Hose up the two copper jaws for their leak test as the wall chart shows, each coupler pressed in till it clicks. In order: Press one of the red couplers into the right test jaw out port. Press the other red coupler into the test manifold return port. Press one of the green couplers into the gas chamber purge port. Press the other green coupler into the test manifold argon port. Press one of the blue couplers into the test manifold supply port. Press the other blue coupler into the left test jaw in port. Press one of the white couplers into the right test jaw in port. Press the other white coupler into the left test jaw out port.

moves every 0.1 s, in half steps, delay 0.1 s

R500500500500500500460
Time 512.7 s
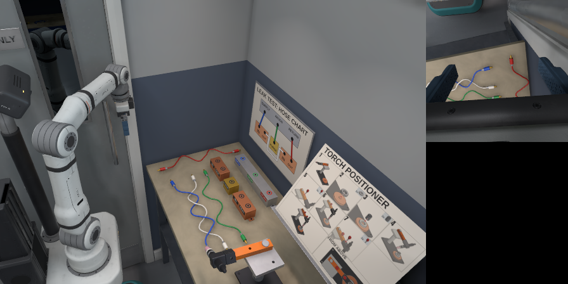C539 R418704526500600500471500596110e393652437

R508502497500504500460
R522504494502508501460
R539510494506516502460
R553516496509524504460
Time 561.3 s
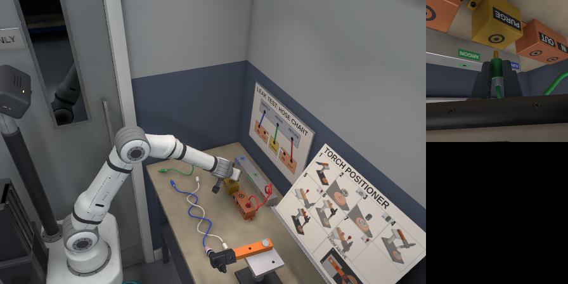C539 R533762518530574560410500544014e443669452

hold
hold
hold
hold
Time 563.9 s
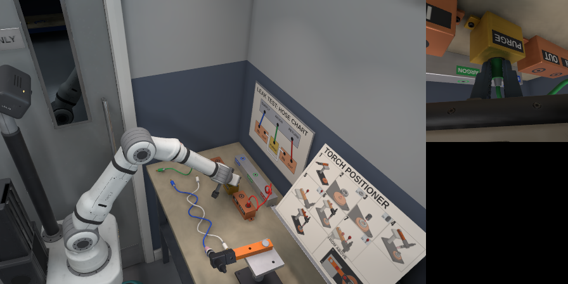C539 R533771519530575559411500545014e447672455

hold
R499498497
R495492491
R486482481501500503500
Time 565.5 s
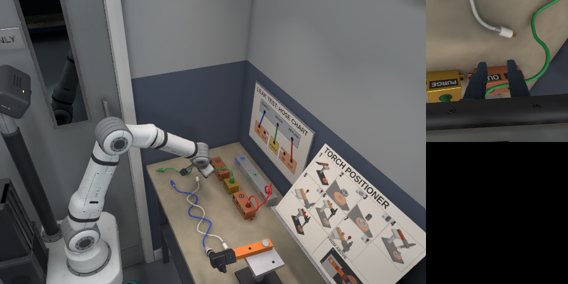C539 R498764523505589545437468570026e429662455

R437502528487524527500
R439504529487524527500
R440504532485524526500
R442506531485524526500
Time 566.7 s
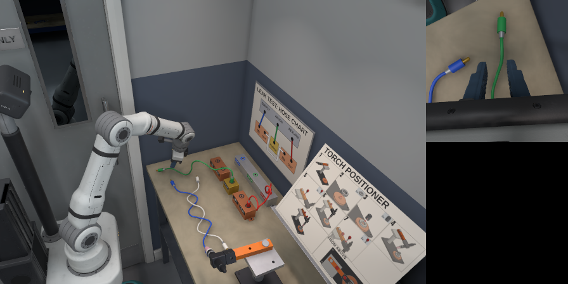C539 R462768540471594517499481598026e426666470

R459518520481518520500
R465520516484514517500
R474518511489508511500
R485514505493504506500
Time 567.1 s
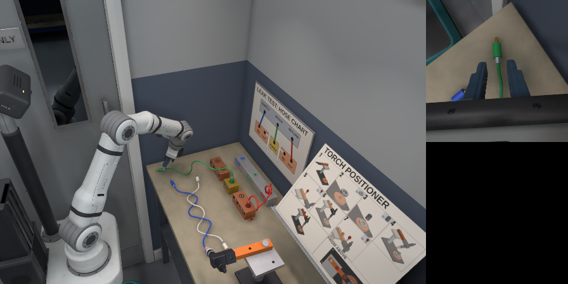C539 R453771545460591509514497599026e428670477

hold
hold
hold
R497500501500500500510
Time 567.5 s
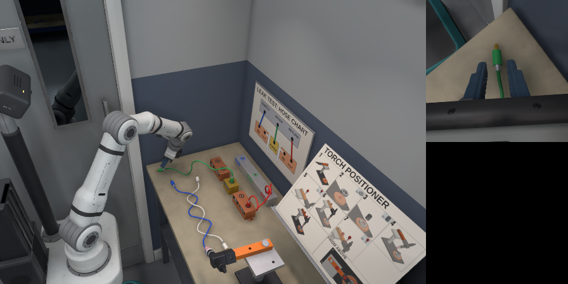C539 R451773545457590507516500599026e428671479

R493510501
R487520501
R481532503
R480536503
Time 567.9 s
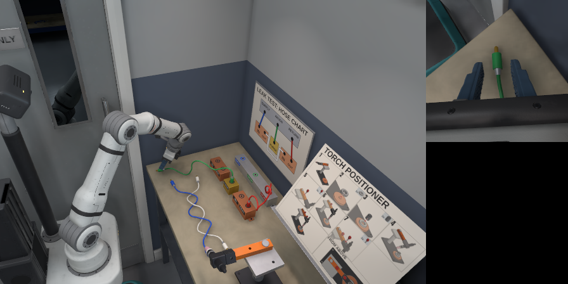C539 R449776546457590507516500599036e428672479

R486534503502500501500
R496526500
R501518498
R503512499
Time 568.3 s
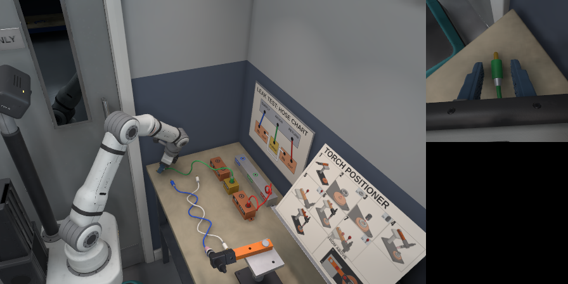C539 R447782546457590507516500599036e429673482

R503506499
hold
hold
R500500500500500500464
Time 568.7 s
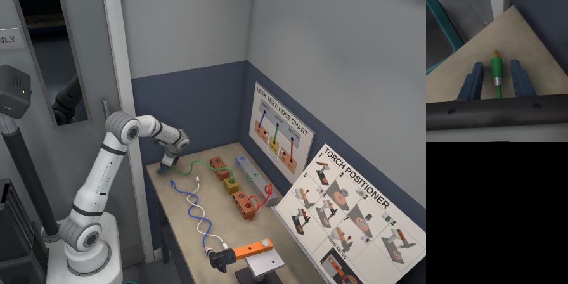C539 R447783546457590507516500599036e429674482

hold
hold
hold
hold
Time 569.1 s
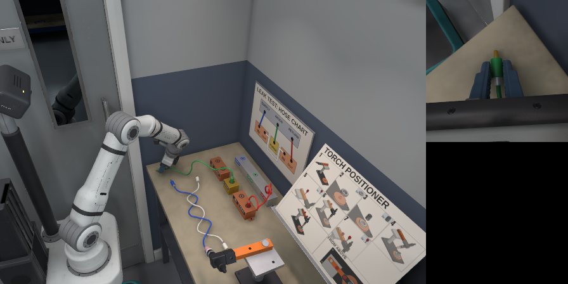C539 R447784546457590507516500599015e429674482

hold
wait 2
R511490500499500497500
R525480497500502494500
R551468492496506488500
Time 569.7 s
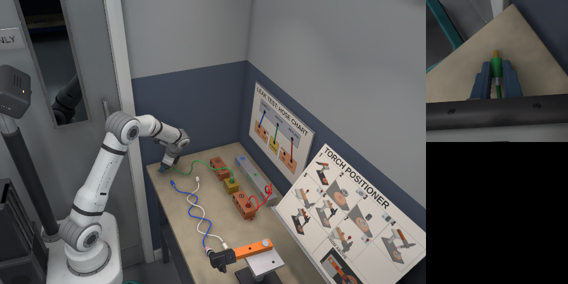C539 R449782546458591507516500599015e429674482

R575462490493510480500
R595462489489510474500
R603468486485510472500
R607474485483512472500
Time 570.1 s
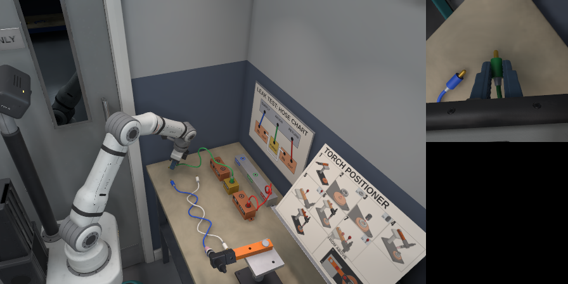C539 R465775544472596504523502597015e430673479

R609476486484512470500
R612478485485512468500
R612478485485510468500
R611480487485510468500
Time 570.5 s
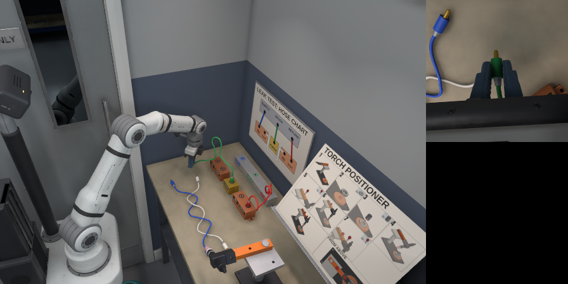C539 R488770541493600495532507594015e435675480

R612480485485510468500
R612480485487510467500
R612482485487510467500
R611482482487510467500
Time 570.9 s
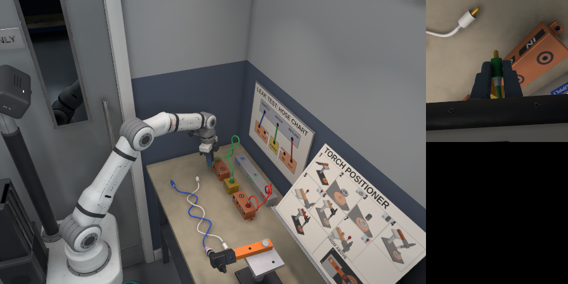C539 R511765538515598485541508591015e441681482

R613482483486508466500
R613484483486508464500
R612486485488508465500
R613488483488506465500
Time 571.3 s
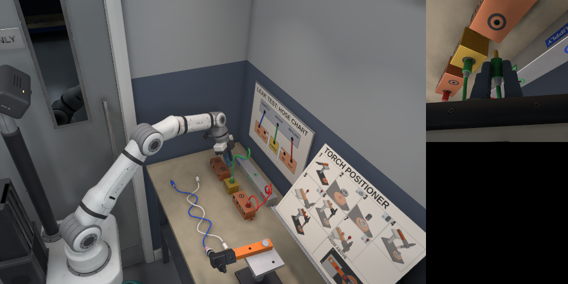C539 R535762535536590475549505587015e448689486

R609492481487504467500
R597502485488504471500
R581510487490504477500
R553514491493502484500
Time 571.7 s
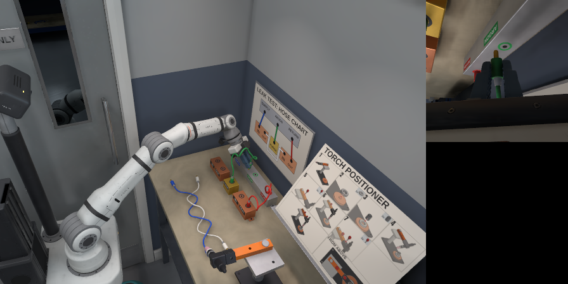C539 R554760532551579467552502585015e456701489

R527512496
R511506500499500497500
hold
hold
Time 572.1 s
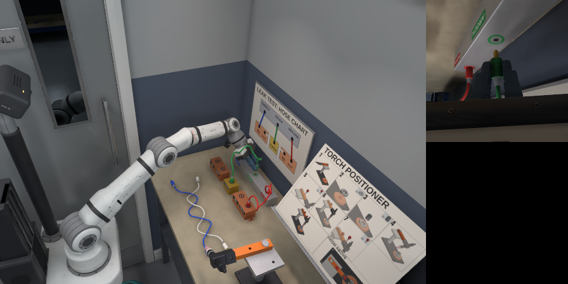C539 R562762531556575464554500584015e460708490

hold
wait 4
R500508500
R500516500
R500520500
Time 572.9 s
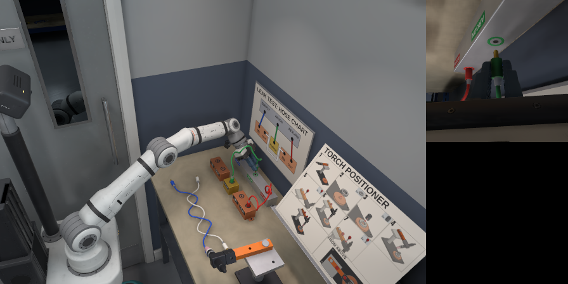C539 R562764531556575464554500584015e460708491

R500518500
R500518500
R500520500
R500522500
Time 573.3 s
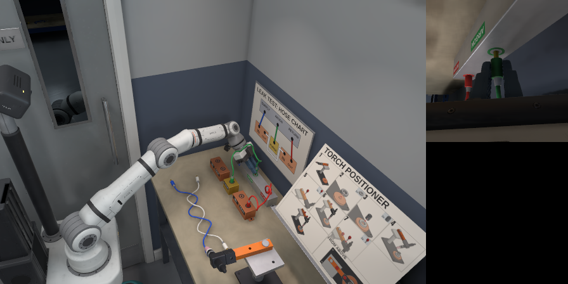C539 R562768531556574464554500584015e460710491

R498528499500500500500
R500532500
R500534500
hold
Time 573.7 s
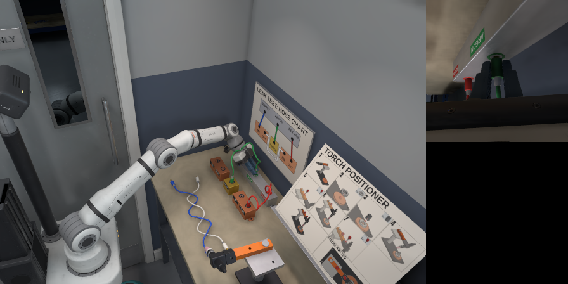C539 R562769531558573464554499584015e460710491

hold
R500514500
R500506500
R500500500
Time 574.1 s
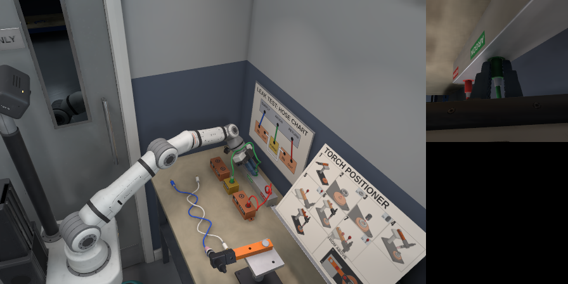C539 R562771531557573464554500584015e460711492

R500496500
hold
hold
R498496499500500500511
hold
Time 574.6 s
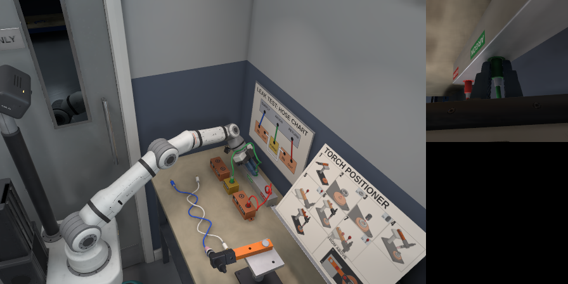C539 R562771531556574464554500584015e461711491

hold
hold
hold
hold
R494498504
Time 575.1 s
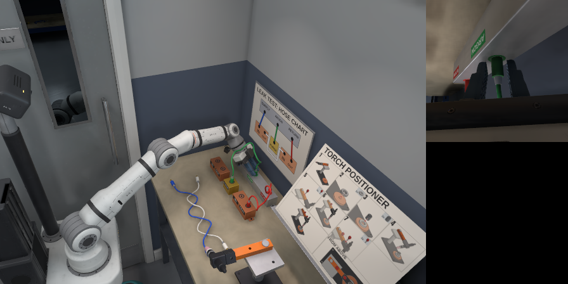C539 R562770531556574464554500584026e460710491

R487492512
R472484527
R456476545500498500500
R439476551500496504500
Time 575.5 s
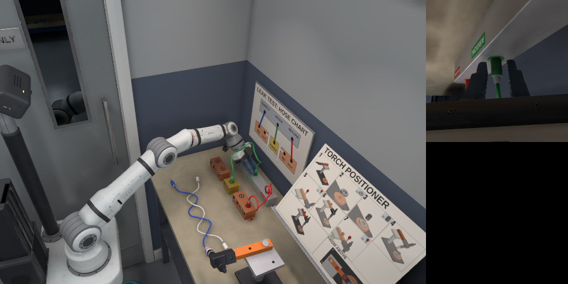C539 R559769533556574464554500584026e459709492

R428482544504496510500
R423490529513498516500
R425496515524502521500
R426500502529504525500
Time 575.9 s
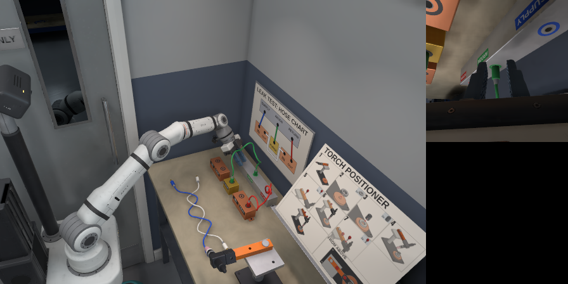C539 R545765542553579468551500586026e452702494

R428504497530506527500
R429506495530508527500
R428504492529510529500
R430500487529512529500
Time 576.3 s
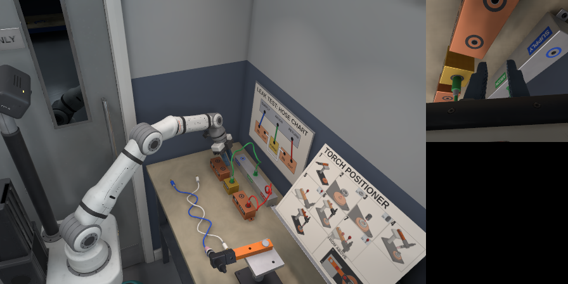C539 R530766542536592484555492583026e446689487

R431498483527512528500
R432500477527512528500
R431498474527512530500
R431498472527512530500
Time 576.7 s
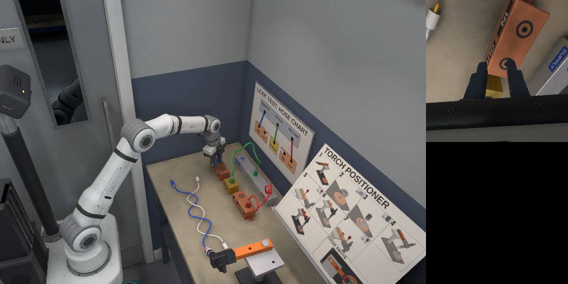C539 R515766539517599501564488576026e442679478

R435500469527512530500
R435502469527512528500
R435502469527514528500
R433504469527514528500
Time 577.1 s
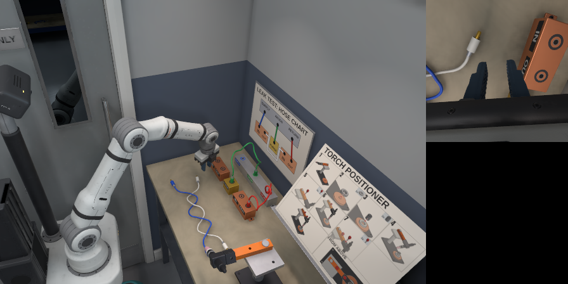C539 R501766533497598520572489568026e437671468

R433506469527512528500
R435508469527512528500
R434508471527514528500
R434510471526514526500
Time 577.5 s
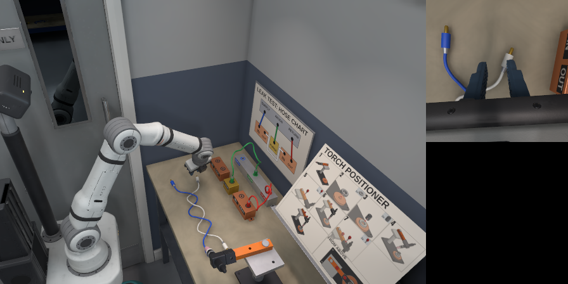C539 R487767526481590539580492559026e434665459

R434514471527514524500
R437520475526514521500
R442524479524514521500
R454524486517510518500
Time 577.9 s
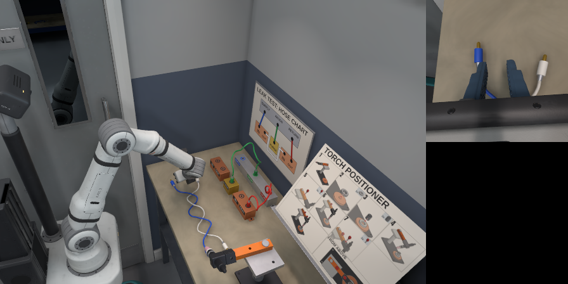C539 R474771520471576558587496549026e432663453

R471518491
R486512497502500505500
hold
hold
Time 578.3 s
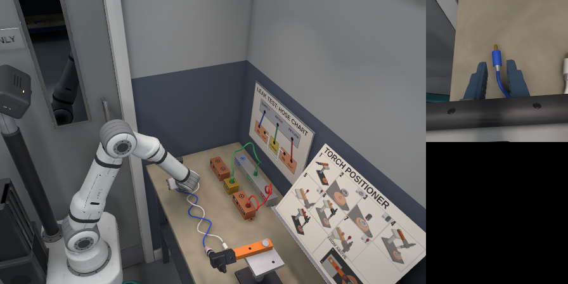C539 R467774518468569565590499545026e433663452

hold
hold
R496508509
R492518520502500501500
R486526529502498501500
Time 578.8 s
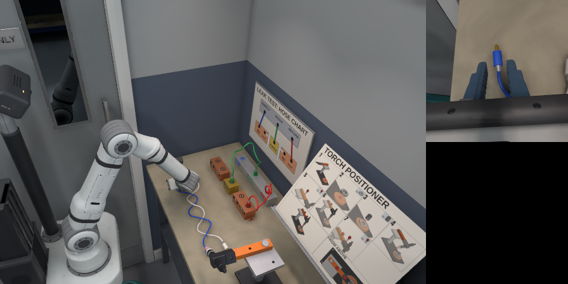C539 R467775519468569565589500545026e433663453

R485528531502498501500
R488526523502498501500
R495524511
R499518502
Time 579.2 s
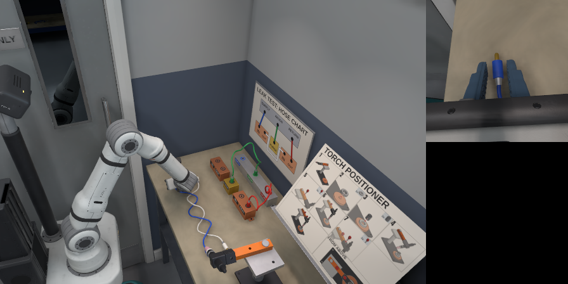C539 R464781525466567566589500546026e437666458

R499512502
R499506502
hold
hold
